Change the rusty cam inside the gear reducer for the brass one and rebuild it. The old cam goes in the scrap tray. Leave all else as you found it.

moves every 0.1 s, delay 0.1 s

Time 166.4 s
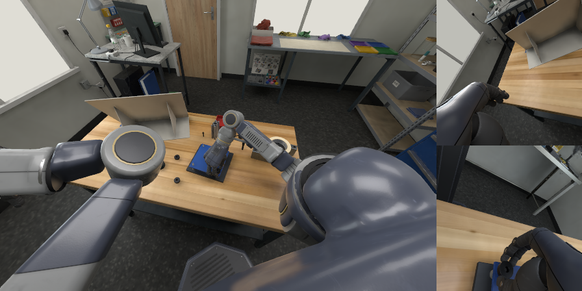C549 R498642336500600500435500424020t516528624i525562626m507564624r489542556l478542551e568611312 L386579292500600500550500414096t515512623i521394624m504394625r487393622l472396602e463554289 E470550

Rm499494498
Rt499508498i499496499m500497499
R500500499500502499500t500499500i500501500m501500500r500499500
R500500499500509499500t500498500i500502500m501502500
R500501499500518499500t500498500i500503500m500503500
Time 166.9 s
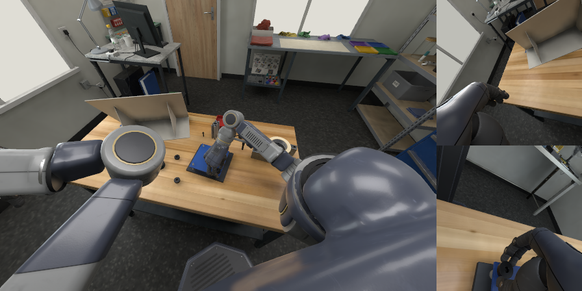C549 R498642336500600501434500425023t516526624i525563626m507564625r490542556l478542551e568611312 L386579292500600500550500414096t515512623i521394624m504394625r487393622l472396602e463554289 E470550

R501501499500531500500t500497500i500504500m500504500e508515473
R501500499500544500500t500496500i500507500m500504500r500499502l500499502
R501499498500550500500t499497500i499505500m500503500r500499504l500499503
R500499498500552500500t499500500l501498506
R499500499500552500500r500499506l501499504
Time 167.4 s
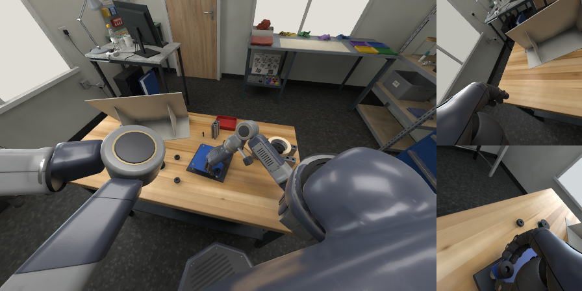C549 R499642336500600500401500489033t516522624i524571626m507569625r490541559l478541553e570622294 L386578292500600500550500414096t515512623i521394624m504394625r487393622l472396602e463554289 E470550

R499500499500551499500m500501501l500500503e461524445
R500499499500544499500r500500504l500500502
R500498500501533499500r500500502e463510466
R500499499501526499500r500500502e503500488
R501501499500523499500l501500501e528495502
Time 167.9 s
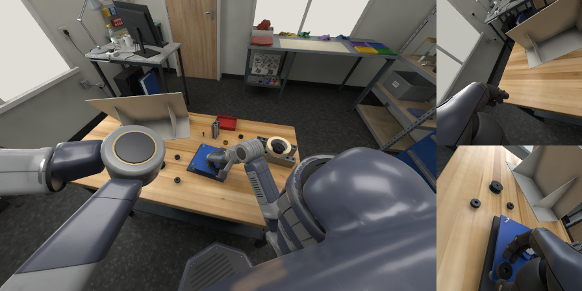C549 R499641337500600500423500564033t515523624i524571626m507571626r490540565l478540558e551633267 L386579292500600500550500414096t515512623i521394624m504394625r487393622l472396602e463554289 E470550

R502502498500525500500
R501501498500535500500e510497505
R500500498500543500500l500499501e497501510
R499499499500540500500e483504510
R499499500500534500500
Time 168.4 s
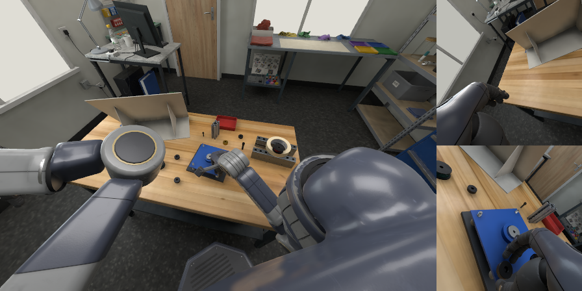C549 R499642337500600500476500597033t515523624i524571626m507571626r490540566l479539559e559631270 L386578292500600500550500414096t515512623i521394624m504394625r487393622l472396602e463554289 E470550

R500500499501531500500
R501501498500532500500
R502501497499534499500
R501501497499536499500t500501500
R500500499500539499500e437482485
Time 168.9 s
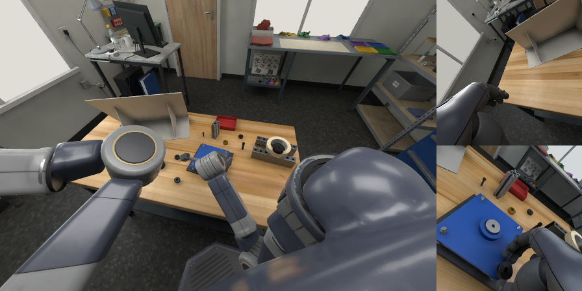C549 R499642337500600500537500593033t515523624i524571626m507571626r490540566l478539560e529632257 L386579292500600500550500414096t515512623i521394624m504394625r487393622l472396602e463554289 E470550

R500500499501543499500
R501500500501539499500e442472496
R501499499500521500500
R501499499500506500500
hold
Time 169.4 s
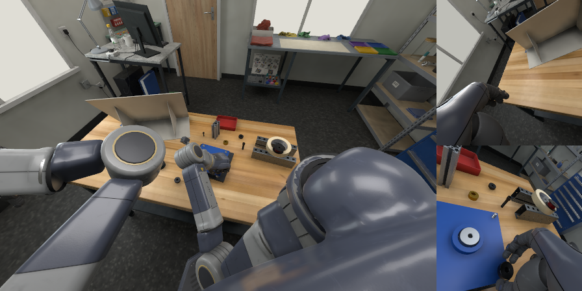C549 R499642337500600500583500557033t515523624i524571626m507571626r490540566l478539560e501621252 L386579292500600500550500414096t515512623i521394624m504394625r487393622l472396602e463554289 E470550

R501500499
Rt500505500i500494500m500494500
hold
Rt500505500i500494500m500494500
Rt500499500i500494500m500494500
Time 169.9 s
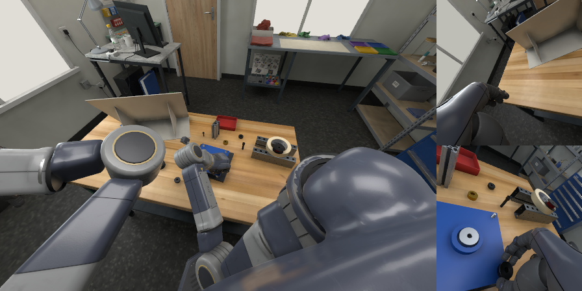C549 R499642337501600500583500556025t515526625i524566626m507566626r490540566l478539560e500621252 L386579292500600500550500414096t515512623i521394624m504394625r487393622l472396602e463554289 E470550

Ri500494500m500498500
Rt500504499i500498499m499498499
Rt501512498i499497499m499496498r500500499l500500499
Rt501517496i499496498m499494497r500500497l501500497
R500500499500492500500t501515496i499495498e501499493
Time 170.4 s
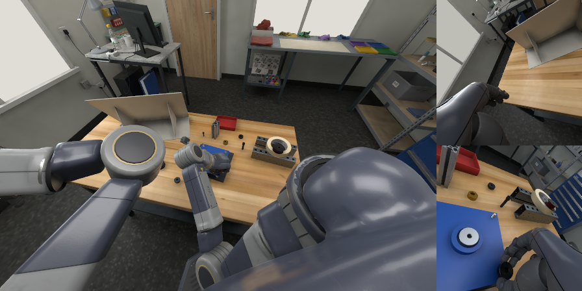C549 R499642337501600500582500557022t515526625i524563626m506563626r490540566l478539559e500621252 L386579292500600500550500414096t515512623i521394624m504394625r487393622l472396602e463554289 E470550

R500500500500473500500t501515496i499493498m500493497r500500497l501501497e508499480
R501500499500456500500r500500497l501501497
R501501499500448500500t501515496m500492497
R501501500499445500500t501516495i498491497m500491497r500500497l500500498e556522503
R501500500499443500500t500518495i498490497l500500498
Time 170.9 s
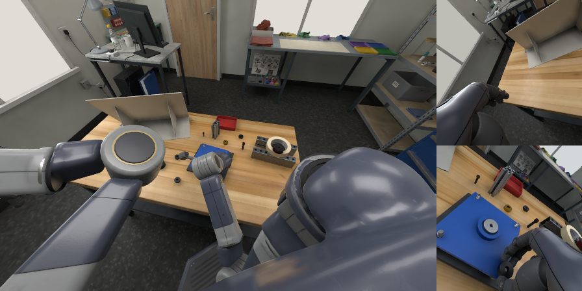C549 R499642337501600500528500596020t516528624i524563626m506563625r490540561l479540555e513625246 L386579292500600500550500414096t515512623i521394624m504394625r487393622l472396602e463554290 E470550

R500500500499443500500r500501497l500500498e536513514
R500500499500444501500l500501498
R500500499500445501500i498491497r500501498
R500500499500444500500
R500501499499443500500
